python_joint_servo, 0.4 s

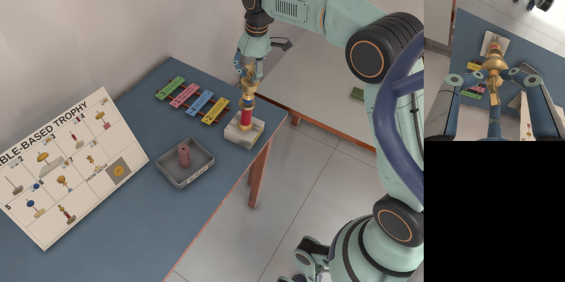R joints 20 20 77 4 74 -104, 493 -176 294, 0 0 -100, 11 99 0, 22, tips 0 -19 146, 16 10 146, -16 10 145. Torso joints 230. Base. Camera 131 526 976, 36 -49 -79, -81 -59 0
arm.servo_j([0.353, 0.341, 1.345, 0.062, 1.296, -1.821])
arm.gripper.move(0.022)
arm.move_thumb(0.000, -0.019, 0.146)
arm.move_index(0.016, 0.010, 0.146)
arm.move_middle(-0.016, 0.010, 0.145)
torso.move(0.230)
base.move(0.000, 0.000, 0.000)

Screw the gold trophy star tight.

arm.servo_j([0.351, 0.338, 1.349, 0.059, 1.293, -0.870])
arm.gripper.move(0.007)
arm.move_thumb(0.000, -0.006, 0.140)
arm.move_index(0.000, 0.000, 0.137)
arm.move_middle(-0.001, 0.000, 0.137)
